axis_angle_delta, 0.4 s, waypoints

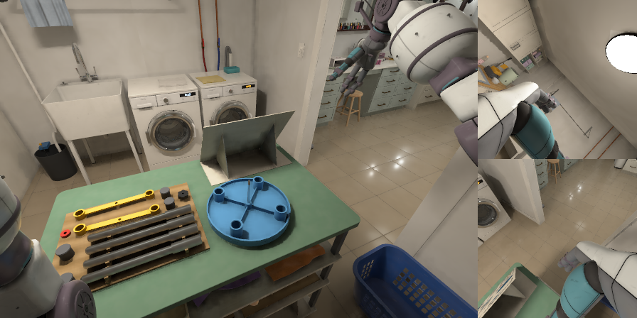R 853 -624 410, 15 57 -81, 35 -79 -50, 119, tips 21 -14 152, 30 130 154, 6 130 154. L 720 250 670, 83 -55 4, -53 -81 -24, 119, tips 21 14 152, 30 -130 154, 6 -130 154. Base. Head -18 35. Camera 202 -27 634, 78 -25 -57, -31 -95 0

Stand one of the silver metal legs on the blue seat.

right position: 0.0 0.0 0.0; rotation: -0.42 0.87 0.27 0.1; thumb: 0.0 0.0 0.0; index: 0.0 0.0 0.0; middle: 0.0 0.0 0.0
left position: 0.1 0.0 -0.1; thumb: 0.0 0.0 0.0
base: 1.2 5.6 -6.7
